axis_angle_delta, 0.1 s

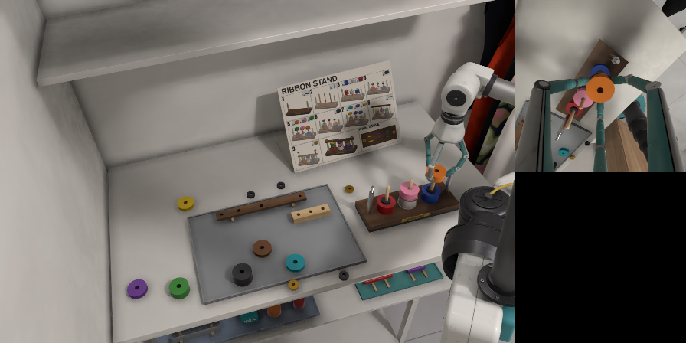R 185 -515 146, 0 0 -100, -73 68 0, 49, tips 0 -31 199, 26 16 199, -27 16 199. Base. Camera 167 563 1133, 36 -62 -70, -89 -45 -7

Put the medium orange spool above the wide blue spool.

position: 0.0 -0.1 -1.2; gripper: 3.4; thumb: 0.0 1.4 -0.3; index: -1.8 -1.1 -0.5; middle: 1.9 -1.3 -0.6
base: 0.0 0.0 0.0
